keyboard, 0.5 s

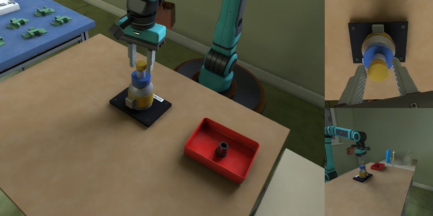R -29 407 556, 0 100 0, -91 0 42, 41. Camera 563, 5 72 69, 100 -7 0

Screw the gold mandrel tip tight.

> d1 r38 w1 q13 j1 z69
